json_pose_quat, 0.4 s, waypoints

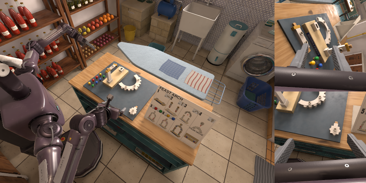R 412 -252 282, 58 40 -71, 57 -82 0, 110. L 584 417 205, 47 -80 -37, -35 -55 76, 48. Base. Camera 254 -610 968, 39 44 -81, 80 -60 6
{"right": {"position": [0.412, -0.252, 0.282], "rotation": [0.115, -0.882, -0.275, -0.366], "gripper": 0.110}, "left": {"position": [0.584, 0.417, 0.205], "rotation": [0.472, 0.827, -0.035, 0.304], "gripper": 0.048}, "base": [0.000, 0.000, 0.000]}

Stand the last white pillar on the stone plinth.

{"left": {"position": [0.663, 0.333, 0.154], "rotation": [0.339, 0.925, 0.070, 0.158]}}
